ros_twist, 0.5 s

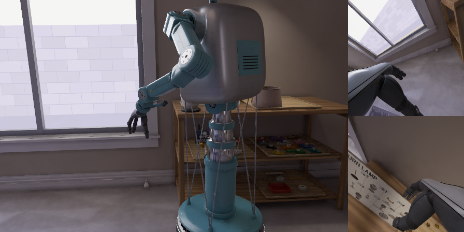R 476 -537 1089, -38 33 -87, 65 -57 -50, 59, tips 15 10 125, 24 84 125, 7 84 125. L 180 375 747, 0 0 -100, -100 0 0, 96, tips 15 12 123, 21 -106 124, 4 -106 125. Base. Camera -826 1055 1097, 73 -65 -22, -67 -74 -2

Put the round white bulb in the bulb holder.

right_twist: {linear: {x: 0.000, y: 0.000, z: 0.000}, angular: {x: 0.00, y: 0.00, z: 0.00}}
right_gripper: {position: 0.059}
right_thumb: {thumb_x: 0.000, thumb_y: 0.000, thumb_z: 0.000}
right_index: {index_x: 0.000, index_y: 0.000, index_z: 0.000}
right_middle: {middle_x: 0.000, middle_y: 0.000, middle_z: 0.000}
left_twist: {linear: {x: 0.000, y: 0.000, z: 0.000}, angular: {x: 0.00, y: 0.00, z: 0.00}}
left_gripper: {position: 0.096}
left_thumb: {thumb_x: 0.000, thumb_y: 0.000, thumb_z: 0.000}
left_index: {index_x: 0.000, index_y: 0.000, index_z: 0.000}
left_middle: {middle_x: 0.000, middle_y: 0.000, middle_z: 0.000}
cmd_vel: {linear: {x: 0.031, y: 0.052}, angular: {z: 0.083}}
